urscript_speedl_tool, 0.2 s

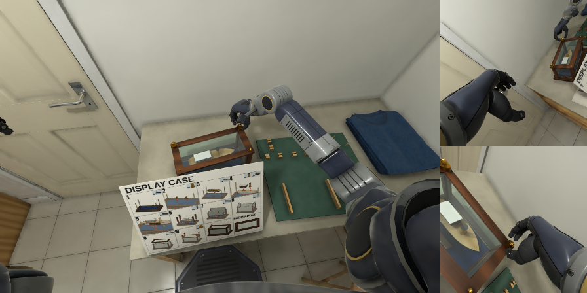R 79 590 493, 1 100 0, -62 1 78, 25, tips 15 27 124, 24 67 125, 6 67 125, -10 40 66, -22 39 59. L -457 317 209, 8 98 19, -36 21 -91, 66, tips 15 -6 125, 21 -87 125, 4 -87 125, -12 -88 122, -27 -89 109. Base. Head -9 56. Camera 1576, 0 83 55, 100 0 0

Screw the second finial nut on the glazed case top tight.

speedl(in_tool([-0.004, -0.007, 0.004, 0.02, 0.03, -1.82]), a=5) # right
rq_move(203) # right
set_thumb([0.002, 0.020, 0.000]) # right
set_index([0.000, -0.020, 0.000]) # right
set_middle([0.000, -0.021, 0.000]) # right
set_ring([0.000, 0.000, 0.000]) # right
set_little([0.000, 0.000, 0.000]) # right
speedl(in_tool([0.002, -0.001, -0.001, 0.00, 0.00, 0.00]), a=5) # left
rq_move(80) # left
set_thumb([0.000, 0.000, 0.000]) # left
set_index([0.000, 0.000, 0.000]) # left
set_middle([0.000, 0.000, 0.000]) # left
set_ring([0.000, 0.000, 0.000]) # left
set_little([0.000, 0.000, 0.000]) # left
set_base([0.000, 0.000, 0.00])
set_head([0.00, 0.00])
